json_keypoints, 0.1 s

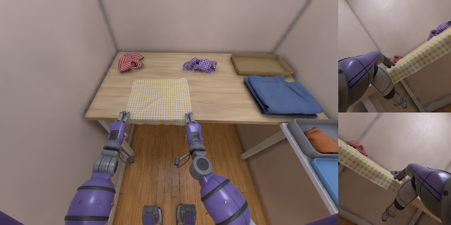R 453 -96 781, 69 0 -72, 72 1 69, 96, tips 15 -11 123, 23 101 126, 7 105 125, -10 40 66. L 460 214 782, 69 0 -72, -72 0 -69, 96, tips 15 11 123, 24 -104 125, 6 -106 125, -10 -40 66. Base. Head 0 54. Camera 154 0 1317, 58 0 -81, 0 -100 0
{"right": {"points": [370.1, -95.6, 867.6, 411.6, -95.9, 740.9, 495.1, -95.3, 821.4], "thumb": [15.1, -11.4, 123.2], "index": [23.4, 100.8, 125.9], "middle": [6.6, 104.8, 125.0], "ring": [-9.8, 40.3, 66.1]}, "left": {"points": [377.1, 213.9, 868.3, 418.5, 213.8, 741.6, 502.1, 214.2, 821.9], "thumb": [14.6, 10.8, 122.8], "index": [23.8, -103.8, 125.0], "middle": [6.4, -105.5, 125.2], "ring": [-9.9, -40.3, 66.0]}, "base": [0.0, 0.0, 0.000], "head": [0.000, 0.950]}

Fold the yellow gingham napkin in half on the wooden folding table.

{"right": {"points": [372.1, -95.6, 873.6, 417.3, -95.8, 750.5, 493.3, -95.3, 823.8], "thumb": [15.1, -0.4, 124.2], "index": [23.4, 96.8, 124.9], "middle": [6.6, 96.8, 125.0], "ring": [-9.9, 40.0, 65.3]}, "left": {"points": [378.2, 213.9, 874.3, 423.7, 213.8, 751.6, 498.9, 214.2, 823.8], "thumb": [14.6, -2.2, 123.8], "index": [23.8, -96.8, 125.0], "middle": [6.4, -97.5, 125.2], "ring": [-9.9, -40.2, 65.3]}}
